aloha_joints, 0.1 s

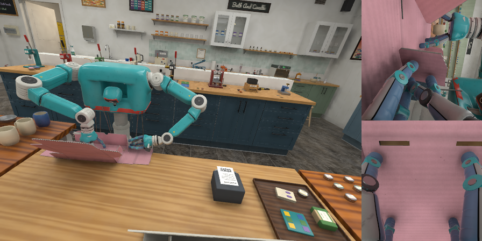R joints 83 25 -95 98 -99 68 136, 379 -37 813, 0 0 -100, -71 70 0, 126, tips 0 -72 123, 73 0 124, 0 73 123, -73 0 123. L joints 38 71 -84 110 7 35 -98, 318 173 843, 10 -97 -21, 72 -8 69, 0, tips 0 -18 115, 16 0 130, 0 -23 132, -18 0 131. Torso joints 443. Base. Camera 1126 427 1387, -91 2 -41, -2 100 9
[0.660, 1.245, -1.462, 1.919, 0.131, 0.604, -1.714, 0.00, 0.000, -0.018, 0.115, 0.016, 0.000, 0.130, 0.000, -0.023, 0.132, -0.018, 0.000, 0.131, 1.453, 0.439, -1.651, 1.712, -1.732, 1.195, 2.370, 1.00, 0.000, -0.072, 0.123, 0.073, 0.000, 0.124, 0.000, 0.073, 0.123, -0.073, 0.000, 0.123, 0.443, 0.000, 0.000, 0.000]

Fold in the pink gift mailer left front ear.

[0.674, 1.215, -1.459, 1.911, 0.129, 0.579, -1.701, 0.00, 0.000, -0.022, 0.112, 0.019, 0.000, 0.131, 0.000, -0.018, 0.131, -0.018, 0.000, 0.131, 1.445, 0.439, -1.657, 1.710, -1.742, 1.186, 2.370, 0.92, 0.000, -0.071, 0.124, 0.070, 0.000, 0.124, 0.000, 0.070, 0.124, -0.071, 0.000, 0.124, 0.443, 0.000, 0.000, 0.000]
